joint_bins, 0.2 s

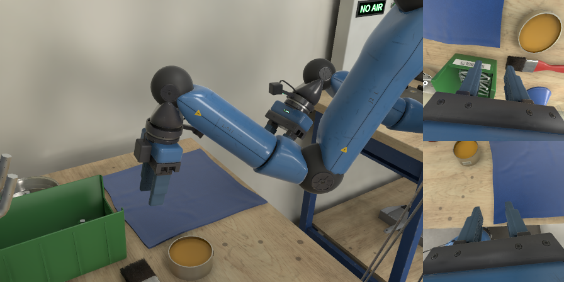R joints -56 18 97 24 -81 142, 326 303 1041, -3 66 -75, 99 10 5, 42. L joints 56 14 112 -4 -114 30, 319 595 1038, 6 21 -98, -100 5 -5, 42. Torso joints 778. Camera -307 837 1502, 76 -46 -47, -51 -86 1

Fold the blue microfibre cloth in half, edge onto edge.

127 127 127 128 131 127 114 128 126 127 128 131 128 114 113
